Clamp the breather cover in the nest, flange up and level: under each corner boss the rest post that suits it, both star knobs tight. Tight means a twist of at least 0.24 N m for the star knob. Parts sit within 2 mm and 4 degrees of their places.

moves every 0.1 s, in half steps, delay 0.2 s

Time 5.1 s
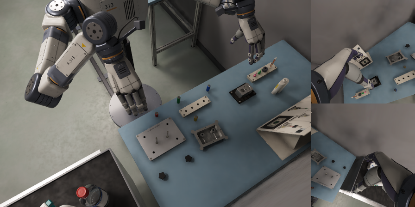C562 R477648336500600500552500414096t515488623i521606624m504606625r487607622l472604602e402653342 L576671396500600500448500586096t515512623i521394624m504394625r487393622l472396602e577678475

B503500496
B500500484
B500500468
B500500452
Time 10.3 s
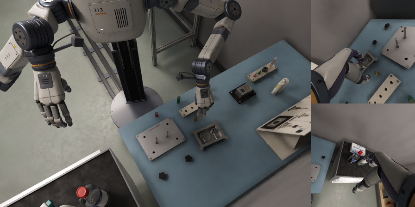C562 R425647328500600500516500401096t515488623i521606624m504606625r487607622l472604602e358653363 L540750376500600500484500599049t515485625i523421626m506422626r490460566l479461560e573691474

L499540502r500500501l500500501
L500522500t500502500m500499500
L499510502
hold
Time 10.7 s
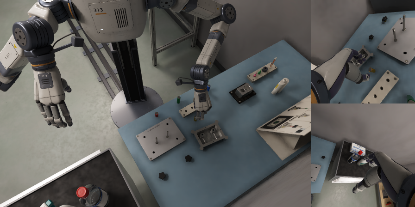C562 R425647328500600500516500401096t515488623i521606624m504606625r487607622l472604602e358653363 L540761377500600500484500599046t515483625i523422626m506423626r490460566l479460560e570696475

hold
hold
L501506498t500496500i500502500m500502500
L501516498t500490498i500505499m500504499r500500498l500500499
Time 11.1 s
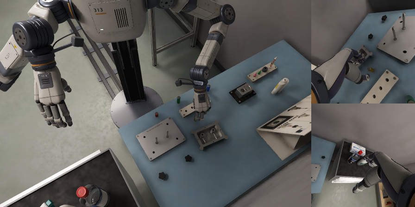C562 R425647328500600500516500401096t515488623i521606624m504606625r487607622l472604602e358653363 L540761377500600500484500599047t515484625i523422626m506422625r490460566l479460560e570696475

L503526499t500494499i500503499m500503499r500500499l500501500
L504532500t501485497i500508499m500508498r500500498l500500498
L504534500t500499500i500501500m500501500r500500501l501500500
L502534501t501490498i500506499m500505499r500500499l501500499
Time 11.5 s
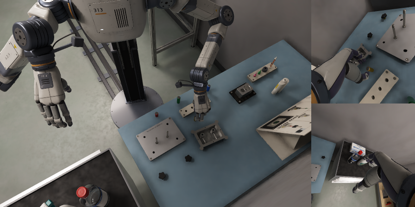C562 R425647328500600500516500401096t515488623i521606624m504606625r487607622l472604602e358653363 L540766376500600500484500599033t515475623i523427625m506427624r490460565l478461559e569698475

L500530500t499503501i500500501m500500501r500500501l500500501
L500528500t500493499i500504500m500504500r500499499l500500499
L501520498t499508502i500498501m500499501r500500501l500500501
L501512498m500499501r500500501
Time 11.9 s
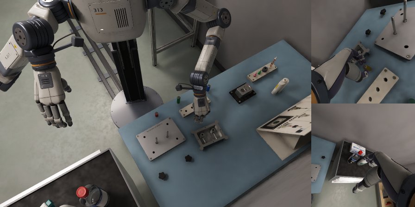C562 R425647328500600500516500401096t515488623i521606624m504606625r487607622l472604602e358653363 L540773377500600500484500599025t515470623i523431625m506430624r490460565l479461559e566701475

L500506500
hold
hold
hold
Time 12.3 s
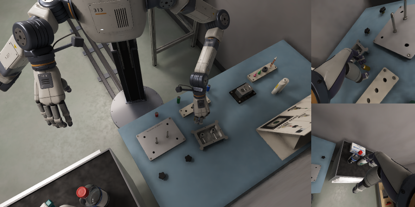C562 R425647328500600500516500401096t515488623i521606624m504606625r487607622l472604602e358653363 L540774376500600500484500599033t515477624i523429625m506429625r490460566l479461559e565702475

Lt500497500i500501500m500501500
L498500499t501492499i500503500m500504499r500500499l500500499
Lt500495500i500505500m500505500r500500501l500500501
Lt500496500i500505500m500505500
Li500505500m500504500r500500501l500500501
Lt500494499i500503499r500500499l500500499
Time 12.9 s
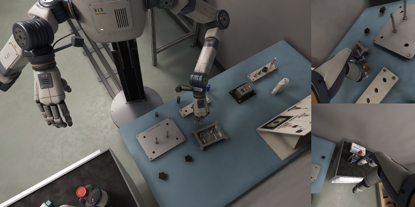C562 R425647328500600500516500401096t515488623i521606624m504606625r487607622l472604602e358653363 L540774376500600500484500599024t515471624i523433625m506433625r490460566l479461559e565703475

Lt500501500i501500500m499500500r500500499l500500499
Lt500495498i500503499m500503499r500500499l501500499
Lt500498501i500503501m500504501r500500501l501500500
Lt500498501
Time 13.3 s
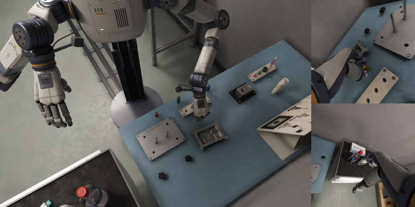C562 R425647328500600500516500401096t515488623i521606624m504606625r487607622l472604602e358653363 L540774376500600500484500599018t515469624i524436625m506436625r490460566l478461559e565703475

Lt500502501i500503500m500504500
Lt500503500i500506500m500499500
Li500506500
Lt500498500i500501500m500501500
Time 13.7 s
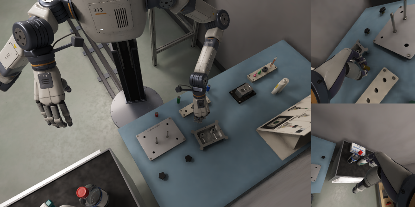C562 R425647328500600500516500401096t515488623i521606624m504606625r487607622l472604602e358653363 L540774376500600500484500599014t515469625i524440625m506440626r490460566l479461559e565703475

Lt501490498i499501499m500505499r500500499
Lt501487497i499501498m500506498r500500497l500500497
L500498500t501490497i499503498e506494496
L500486500t501490497i499506498m500505498r500500497
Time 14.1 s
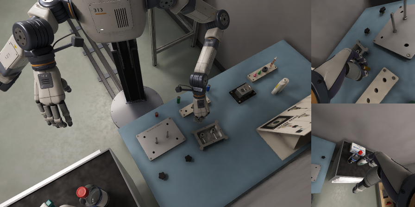C562 R425647328500600500516500401096t515488623i521606624m504606625r487607622l472604602e358653363 L540774376500600500484500599012t515468624i524441626m506441626r490460566l479461559e565703475

L500472500t501489497i499507498m499506497r500500497l501499498
L498456499t501488496m499507497l501499498
L498446495t501487496i499508498m499508497r500500497l501499498
L488450483502504501500r500500497l500500498
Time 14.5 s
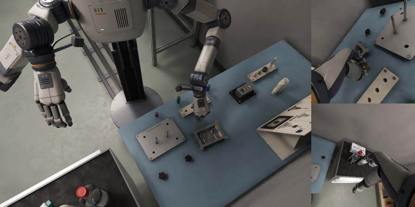C562 R425647328500600500516500401096t515488623i521606624m504606625r487607622l472604602e358653363 L540771376500600500484500599011t515466624i524441625m506441625r490460562l479460556e568699475

L476460471502508501500t501486496i498508497l500500498
L465478462502510501500r500499497l500500498
L461492456504510502500t501485495l500499498
L459500455504510502500
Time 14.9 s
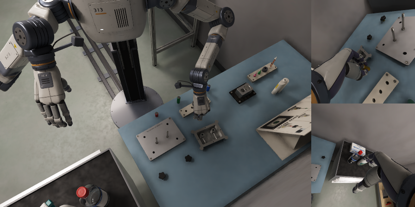C562 R425647329500600500516500401096t515488623i521606624m504606625r487607622l472604602e358653363 L537761372500600500487500599010t515466624i524443625m505442625r491460559l479460553e569699469

L457500454502510501500m500508496r499499499
L456502456502510501500t501484495r499499499l500499499
L459500455502510501500
L459500455502510501500t501484494i499508497r500499499
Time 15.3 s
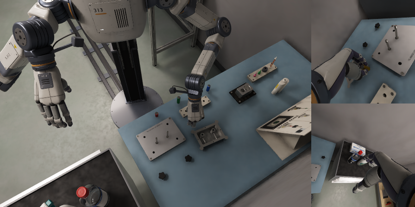C562 R425647328500600500516500401096t515488623i521606624m504606625r487607622l472604602e358653363 L528761363499600503495497600009t515466624i524442625m505442625r490459557l479459552e564707459

L459502455502510501500t501483494r500498499
L460506458504510502500
L463510461502510501500i498509497m500509496
L474522471502508501500
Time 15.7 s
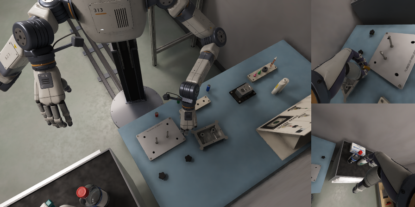C562 R425647328500600500516500401096t515488623i521606624m504606625r487607622l472604602e358653363 L519761354499600505502495600009t515466624i524442625m505441625r490457556l478458551e558711448

L487532485t500482494
L495530496m500510495
L499520502
L502510501
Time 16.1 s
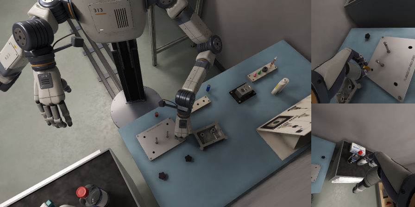C562 R425647328500600500516500401096t515488623i521606624m504606625r487607622l472604602e358653363 L515766348499600507507493600009t515466624i524443625m505441625r490457556l478458551e554714444

hold
hold
L500500500
L500500500498500499500
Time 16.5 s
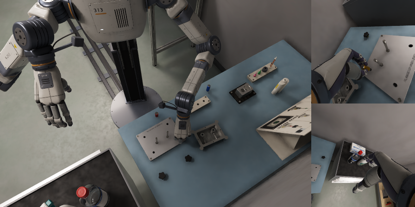C562 R425647328500600500516500401096t515488623i521606624m504606625r487607622l472604602e358653363 L515768349499600506507494600009t515466624i524443625m506441625r490457556l478458551e554714444

L499502502496500498500
L498502504495500498500
L498504504495500498500
L498504504495500498500
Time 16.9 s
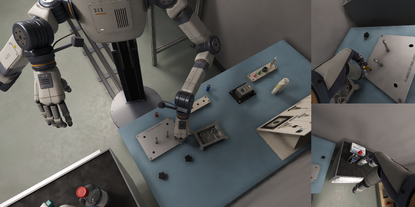C562 R425647328500600500516500401096t515488623i521606624m504606625r487607622l472604602e358653363 L515769349500600504506496600009t515466624i524443625m506441625r490457556l478458551e553715445

L497506503493500497500
L498504504493500497500
L499502502
hold
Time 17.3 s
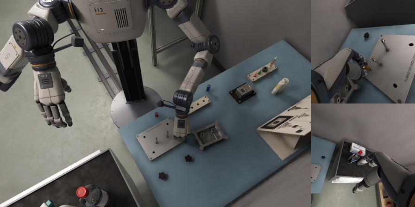C562 R425647328500600500516500401096t515488623i521606624m504606625r487607622l472604602e358653363 L514770349502600499506501600009t515466624i524443625m506441625r490457556l478458551e553716448

hold
L500502500
L499504502
L499506502t501482493i497510496
L500506500
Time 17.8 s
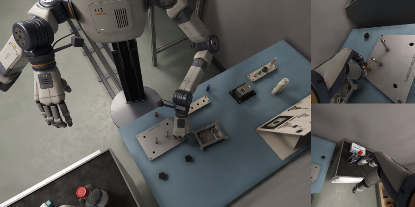C562 R425647328500600500516500401096t515488623i521606624m504606625r487607622l472604602e358653363 L514770349502600499506501600009t515466624i524443625m506441625r490457556l478458551e553716448

L500506500
L500508500
L500508500
L500508500
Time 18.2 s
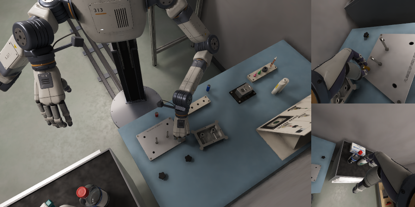C562 R425647328500600500516500401096t515488623i521606624m504606625r487607622l472604602e358653363 L514772349502600499506501600009t515466624i523443625m506441625r490457556l478458551e552716448

L500506500
L500506500
hold
hold
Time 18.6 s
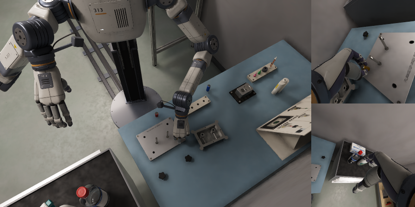C562 R425647328500600500516500401096t515488623i521606624m504606625r487607622l472604602e358653363 L514773349502600499506501600009t515466624i523443625m506441625r490457556l478458551e552717448

hold
Lt501491497i499505498m500505498
Lt499500500i500501500m500501500
Lt500502500i500498500m500498500
Lt500504500i500496500m500496500
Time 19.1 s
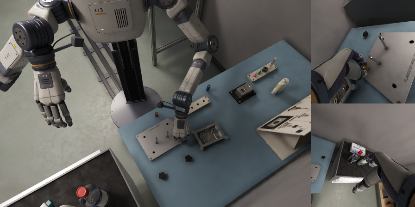C562 R425647328500600500516500401096t515488623i521606624m504606625r487607622l472604602e358653363 L514773349502600499506501600010t515467624i523442625m505441625r490457556l478458551e552717448

Lt500507500i500490500m500491500r500501502l500501501
Lt500507500i500490500m500491500r500504503l501503503
Lt500504500i500494500m501495500r500501505l500501504
Lr500501503l500501503
